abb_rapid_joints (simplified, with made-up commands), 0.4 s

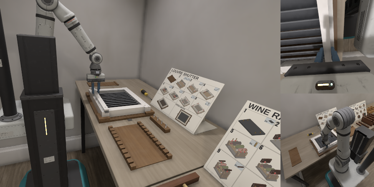R joints 88 1 144 0 35 93, 72 -289 76, 0 -1 -100, 1 100 -1, 24. Torso joints 429. Base. Camera -984 -59 445, 83 -45 -32, -45 -89 9
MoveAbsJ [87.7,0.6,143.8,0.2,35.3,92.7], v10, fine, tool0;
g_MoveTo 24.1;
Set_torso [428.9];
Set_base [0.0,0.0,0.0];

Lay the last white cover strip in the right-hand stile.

MoveAbsJ [87.8,1.0,143.7,0.1,35.0,92.6], v10, fine, tool0;
g_MoveTo 0.0;
